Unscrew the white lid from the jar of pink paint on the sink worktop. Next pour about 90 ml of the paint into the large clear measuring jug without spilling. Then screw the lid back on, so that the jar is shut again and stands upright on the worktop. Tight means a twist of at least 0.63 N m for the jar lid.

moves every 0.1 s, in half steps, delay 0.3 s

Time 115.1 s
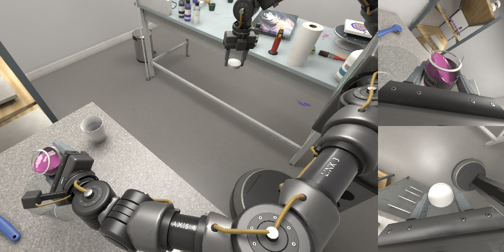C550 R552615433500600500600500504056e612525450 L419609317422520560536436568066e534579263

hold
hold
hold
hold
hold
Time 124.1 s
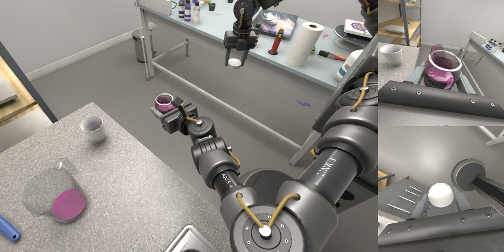C550 R552614433500600500600500504056e612524450 L487621380443526578581500559066e533582265

L591524579500524500500
L589524581500524500500
L587526580500524500500
L589528581500526500500
L587528578500526500500e473542567
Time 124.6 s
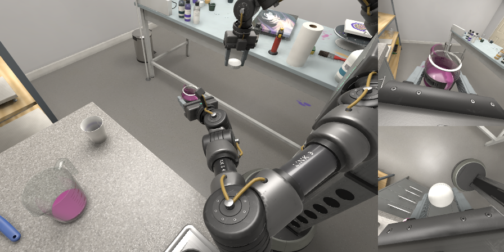C550 R552614433500600500600500504056e612524450 L509627400462526589592500540066e525592277

L587526576500526500500e476542573
L585524576500524500500e480544576
R500502500 L586524574500522500500e486546579
R500508500 L580524573500518500500
R500520500 L568522567500512500500
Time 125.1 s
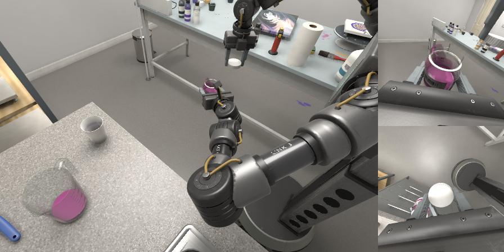C550 R552615433500600500600500504056e612524450 L532634420482526595598500518066e519604296

R502536500 L556520555500508500500
R502544500 L546514542
R500538500 L532510527
R500524500 L520502517
R500510500 L509500507
